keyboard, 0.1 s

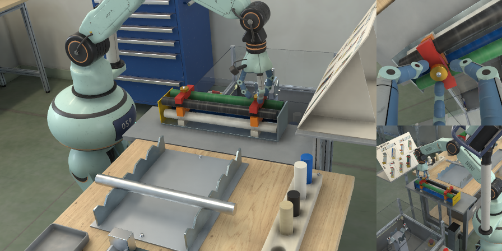R 148 657 1279, 0 100 0, -8 0 100, 40, tips 0 -27 146, 24 14 146, -24 14 146. Base. Camera 1687, -5 50 86, 99 11 0

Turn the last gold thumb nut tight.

> q12 x9 thumb 0 5 0 index -7 -4 0 middle 8 -5 0
